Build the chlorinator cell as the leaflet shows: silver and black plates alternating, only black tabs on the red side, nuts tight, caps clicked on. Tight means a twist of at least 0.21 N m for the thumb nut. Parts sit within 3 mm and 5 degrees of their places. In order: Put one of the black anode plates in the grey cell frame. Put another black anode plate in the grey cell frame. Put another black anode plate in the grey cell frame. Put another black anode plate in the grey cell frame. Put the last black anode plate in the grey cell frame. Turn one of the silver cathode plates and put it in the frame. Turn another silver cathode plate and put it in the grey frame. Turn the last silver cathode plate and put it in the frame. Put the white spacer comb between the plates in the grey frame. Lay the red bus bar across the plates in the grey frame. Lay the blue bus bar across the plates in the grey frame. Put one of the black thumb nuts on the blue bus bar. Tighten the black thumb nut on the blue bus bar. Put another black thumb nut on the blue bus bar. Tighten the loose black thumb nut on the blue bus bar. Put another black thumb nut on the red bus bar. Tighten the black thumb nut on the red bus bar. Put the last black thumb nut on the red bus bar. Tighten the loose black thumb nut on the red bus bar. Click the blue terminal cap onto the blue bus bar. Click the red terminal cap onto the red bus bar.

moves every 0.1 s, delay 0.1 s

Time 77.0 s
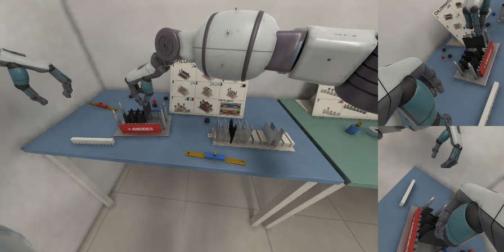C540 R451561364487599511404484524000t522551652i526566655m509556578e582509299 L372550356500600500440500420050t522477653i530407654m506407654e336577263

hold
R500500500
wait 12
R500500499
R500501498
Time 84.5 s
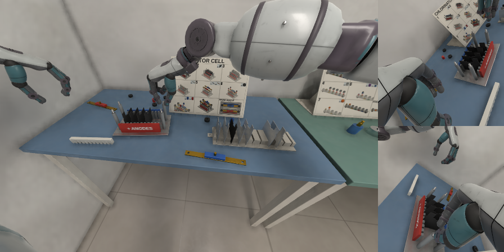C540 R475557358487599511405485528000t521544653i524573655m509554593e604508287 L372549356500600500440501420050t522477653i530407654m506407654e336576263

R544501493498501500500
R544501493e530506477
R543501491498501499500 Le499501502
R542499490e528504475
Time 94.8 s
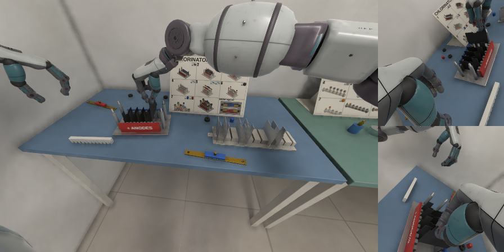C540 R459558363487599509404485523000t521551652i525566654m509556578e588509296 L372548356500600500440500420050t522477653i530407654m506407654e336575263

R500503502
hold
hold
hold
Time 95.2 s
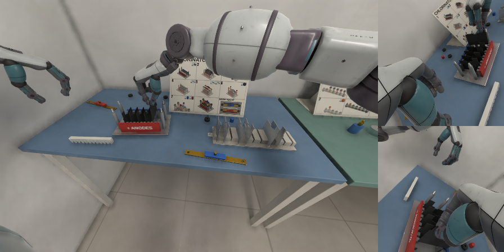C540 R459560364487599508404486523000t521551652i525566654m509556578e587510296 L372548356500600500440500420050t522477653i530407654m506407654e336575263

hold
hold
hold
R500500499
R500501499
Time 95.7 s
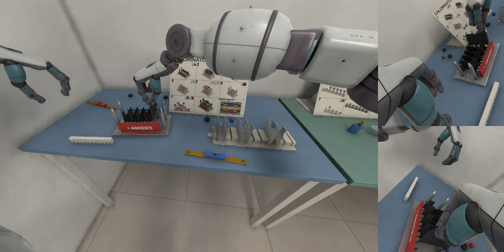C540 R459560364487599508404486523000t521551652i525566654m509556578e587510297 L372548356500600500440500420050t522477653i530407654m506407654e336575263

R500503499
R500504500
R500504500
R500504500
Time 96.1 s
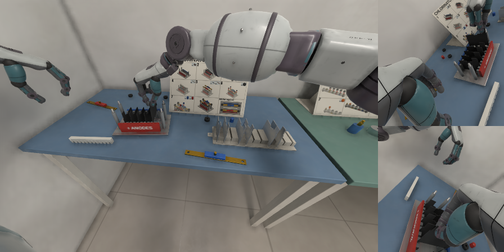C540 R459561363487599508404486523000t521551652i525566654m509556578e588511297 L372548356500600500440500420050t522477653i530407654m506407654e336575263

R500504500
R500504500
R500505500
R500505500
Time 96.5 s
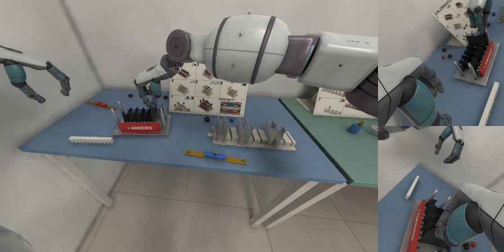C540 R459563363487599508404485523000t521551652i525566654m509556578e588512297 L372548356500600500440500420050t522477653i530407654m506407654e336575263

R500505500
R500505500500500499500
R500505500500500498500
R499504500500500497500
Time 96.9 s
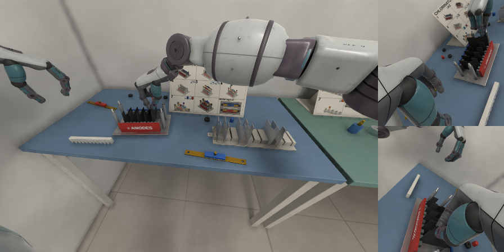C540 R459565363488599508404486523000t521551652i525566654m509556578e588513297 L372548356500600500440500420050t522477653i530407654m506407654e336575263

R499504500500500496500
R499504500501500496500
R499505500501500496500
R499505500500500496500e493490501
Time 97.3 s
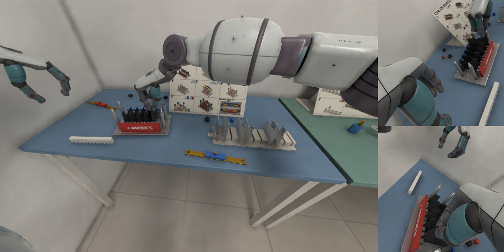C540 R459567363493599508403491523000t521551652i525566654m509556578e585511298 L372548356500600500440500420050t522477653i530407654m506407654e336575263

R499505500500500496500
R500505500
R500505499t508530487
R500505500
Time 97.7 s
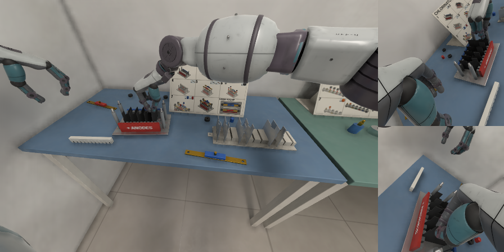C540 R458569363497600508403495523000t521551652i525566654m509556578e583508298 L372548356500600500440500420050t522477653i530407654m506407654e336575263

R500505500
R500505500
R500505500
R500505500
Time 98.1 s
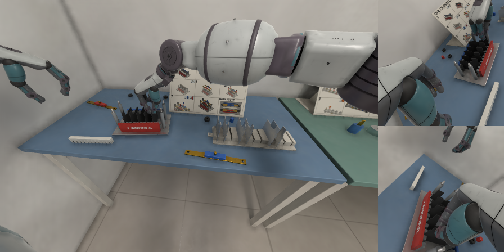C540 R458571363497600508403495523000t521551653i525566654m509556578e583509298 L372548356500600500440500420050t522477653i530407654m506407654e336575263

R500505500
hold
hold
hold
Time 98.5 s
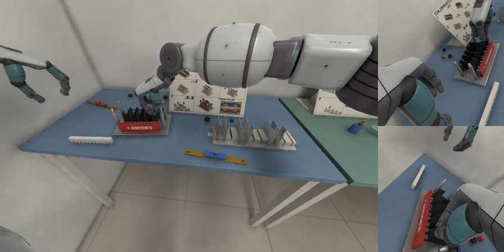C540 R458572363497600508403495523000t521551653i525566654m509556578e583510298 L372548356500600500440500420050t522477653i530407654m506407654e336575263

R500500500t504516494i503484493
Rt500501500i500499500
Rt500499500i500501500
hold
Rt501500499i500500499
Rt501500500i500501500
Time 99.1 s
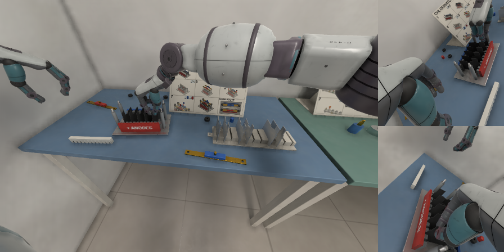C540 R458572363497600508403495523000t520549653i525568655m509556578e583510298 L372548356500600500440500420050t522477653i530407654m506407654e336575263

Rt501499500i500501500
hold
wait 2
R500491500t500498500i500502500
R500481500
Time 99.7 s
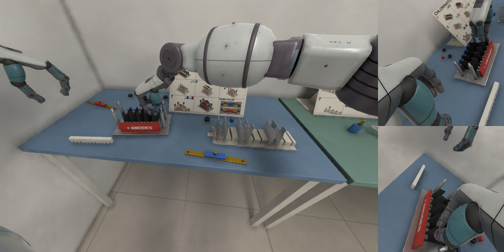C540 R458572363497600508403495523000t521547653i525569655m509556578e583510298 L372548356500600500440500420050t522477653i530407654m506407654e336575263

R501468500500502500500t500498500m500499502e500480496
R503463498499505500500t500498500i499501500m500501505 Le500500500
R507467497500510500500t500498500i499502500m500500506e506467488
R513485495499515500500m500499510
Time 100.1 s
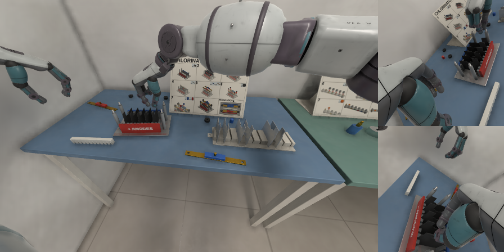C540 R459560363497600508404495527000t521545653i524571655m509556582e583504297 L372548356500600500440500420050t522477653i530407654m506407654e336574263

R515489497500519500500
R516496495499519500500m500500503
R515499495500519500500m500500503e508472486
R515500496500519500500m500499503e509482489
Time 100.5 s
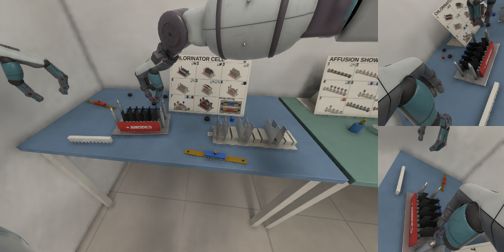C540 R465555361499600508414495551000t521544653i524573655m509555589e587489290 L372547356500600500440500420050t522477653i530407654m506407654e335574264

R514500496500519501500e510490491
R516503496499519500500e510498494
R515500497500519500500e509500495
R514500496500519500500e508503497
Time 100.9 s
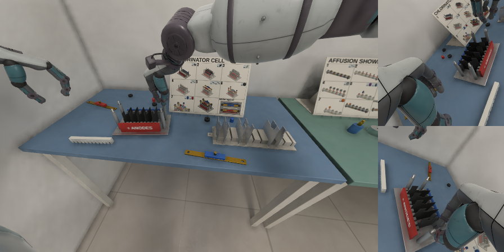C540 R472557360501600507431495572000t521544653i524573655m509554593e591486287 L372548356500600500440500420050t522477653i530407654m506407654e336575263

R514501496500520500500
R514500496500520500500e504500498
R514501495500519500500e505506501
R514501496500519500500
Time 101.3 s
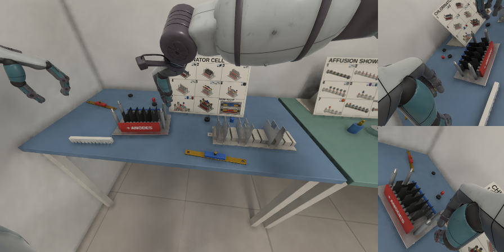C540 R477556358501600507454494589000t521544653i524573655m509554593e594486285 L372548356500600500440500420050t522477653i530407654m506407654e336575263

R514501497500519500500
R514501496500519499500
R513500496500519499500e497500501
R514499496499519499500e499508504
